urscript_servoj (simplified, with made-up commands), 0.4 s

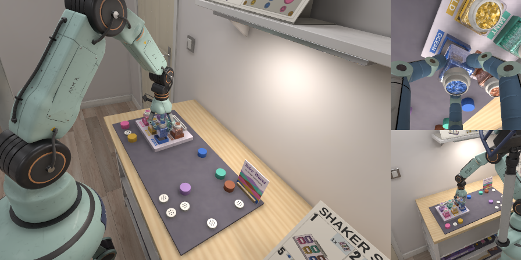R joints -27 29 106 -3 41 31, 428 222 109, 0 0 -100, 100 -3 0, 40, tips 0 -23 146, 21 12 146, -32 18 146. Torso joints 315. Base. Camera 89 -485 685, 49 64 -60, 84 -54 10
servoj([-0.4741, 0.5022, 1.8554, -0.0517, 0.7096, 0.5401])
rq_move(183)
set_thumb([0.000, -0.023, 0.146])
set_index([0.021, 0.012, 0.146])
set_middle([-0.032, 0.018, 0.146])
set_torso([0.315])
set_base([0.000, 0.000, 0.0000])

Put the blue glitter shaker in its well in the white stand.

servoj([-0.4680, 0.4523, 1.9725, -0.0428, 0.5493, 0.5463])
rq_move(209)
set_thumb([0.000, -0.019, 0.144])
set_index([0.012, 0.010, 0.143])
set_middle([-0.023, 0.013, 0.145])
